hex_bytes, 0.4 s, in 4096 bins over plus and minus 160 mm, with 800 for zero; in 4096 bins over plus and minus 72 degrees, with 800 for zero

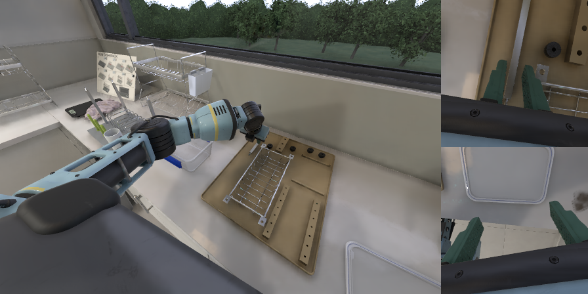R 456 246 -23, 0 100 0, 97 0 -26, 90. L 163 440 521, 29 86 41, 82 0 -57, 22. Base. Head 26 43. Camera 1353, 0 68 73, 100 0 0

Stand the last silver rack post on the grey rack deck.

8008008008008008002FB82681A994800800800CE8800800800800800
